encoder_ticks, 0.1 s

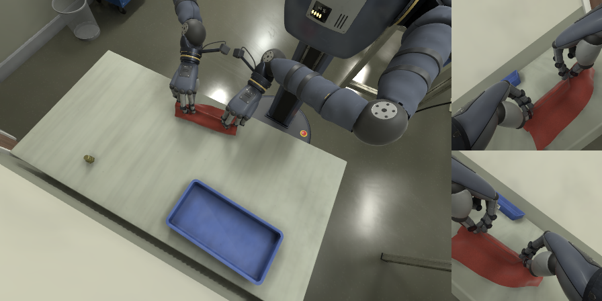R joints 11 72 -36 129 21 -35 56, 476 -235 916, 32 21 -92, 89 27 37, 0, tips 13 48 122, 25 55 126, 6 61 124, -10 43 56, -22 42 51. L joints 83 1 -111 112 -159 95 -60, 452 -105 915, 33 -11 -94, -94 4 -34, 0, tips 16 -42 123, 23 -55 125, 6 -54 124, -10 -43 56, -22 -42 51. Torso joints 706. Camera 756 48 1536, -33 -16 -93, -54 84 5
2178,2868,1639,3520,2281,1654,2683,0,13,48,122,25,55,126,6,61,124,-10,43,56,-22,42,51,2988,2055,780,3318,243,3125,1362,0,16,-42,123,23,-55,125,6,-54,124,-10,-43,56,-22,-42,51,706

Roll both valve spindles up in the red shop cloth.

2196,2868,1630,3519,2306,1643,2669,0,17,61,116,21,42,122,6,56,121,-10,43,56,-22,42,51,2991,2061,788,3320,253,3117,1358,0,16,-47,122,22,-51,123,6,-53,123,-10,-43,56,-21,-41,52,706
